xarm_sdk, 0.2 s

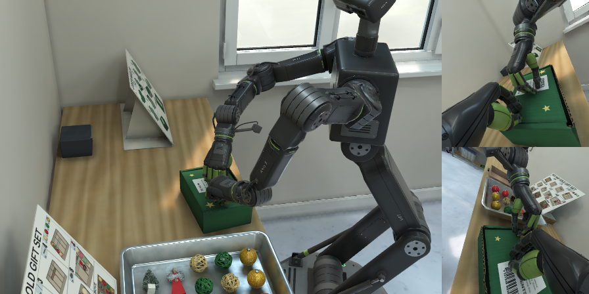R 410 224 892, -6 8 -100, 16 99 7, 7, tips 15 36 124, 21 57 125, 4 58 125, -13 58 122, -27 60 109. L 407 309 896, 23 -33 -92, -76 53 -38, 3, tips 15 -38 124, 23 -56 125, 6 -56 125, -10 -40 66, -22 -39 60. Base. Camera 234 1507 1791, 12 -85 -51, -99 -16 2
right.set_servo_cartesian([410.2, 224.4, 892.2, 176.0, -3.9, 171.2])
right.set_gripper_position(58)
right.move_thumb(14.6, 36.1, 123.9)
right.move_index(21.1, 57.4, 125.5)
right.move_middle(3.8, 57.8, 124.9)
right.move_ring(-12.6, 57.9, 121.7)
right.move_little(-27.5, 60.2, 109.3)
left.set_servo_cartesian([406.7, 309.5, 895.6, -157.3, -7.4, -128.0])
left.set_gripper_position(26)
left.move_thumb(15.1, -38.1, 124.3)
left.move_index(23.5, -56.0, 125.0)
left.move_middle(6.2, -56.0, 125.0)
left.move_ring(-10.0, -40.1, 65.8)
left.move_little(-21.6, -39.2, 59.8)
base.move(0.0, 0.0, 0.0)

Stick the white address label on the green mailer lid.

right.set_servo_cartesian([415.7, 214.3, 886.0, 176.1, -4.0, 171.1])
right.set_gripper_position(46)
right.move_thumb(16.7, 37.6, 124.2)
right.move_index(21.2, 58.0, 125.2)
right.move_middle(3.8, 58.3, 125.0)
right.move_ring(-12.6, 58.0, 121.7)
right.move_little(-27.7, 60.3, 109.4)
left.set_servo_cartesian([405.1, 310.7, 888.0, -157.8, -7.5, -127.9])
left.set_gripper_position(156)
left.move_thumb(13.4, -23.2, 127.0)
left.move_index(23.5, -56.2, 125.0)
left.move_middle(6.2, -56.2, 125.0)
left.move_ring(-10.0, -40.2, 66.2)
left.move_little(-21.0, -39.2, 59.7)
